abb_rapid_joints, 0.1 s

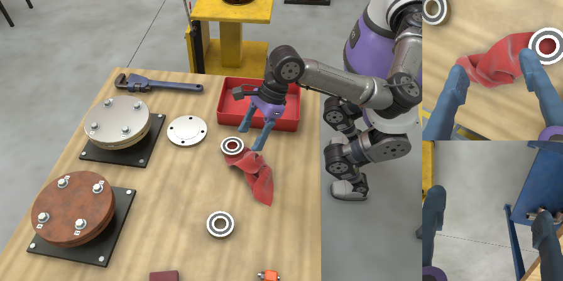R joints 119 9 -91 81 -62 98 -107, 445 6 201, 0 0 -100, 0 100 0, 100. L joints 90 74 -62 66 -116 93 20, 503 713 150, 31 31 -90, 57 -81 -8, 60. Torso joints 160. Camera 455 1271 809, 17 -62 -77, -98 -20 -6
T_ROB_R: MoveAbsJ [118.9,9.0,-90.9,80.7,-62.2,98.0,-106.5], vmax, fine, tool0;
T_ROB_R: g_MoveTo 100.0;
T_ROB_L: MoveAbsJ [89.7,74.5,-62.0,66.1,-116.0,92.8,19.7], vmax, fine, tool0;
T_ROB_L: g_MoveTo 60.5;
Set_torso [160.0];

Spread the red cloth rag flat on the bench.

T_ROB_R: MoveAbsJ [119.0,8.9,-90.8,80.5,-62.2,98.1,-106.6], vmax, fine, tool0;
T_ROB_L: MoveAbsJ [92.8,73.5,-65.8,63.3,-115.2,93.8,21.9], vmax, fine, tool0;
T_ROB_L: g_MoveTo 53.5;
Set_torso [158.7];
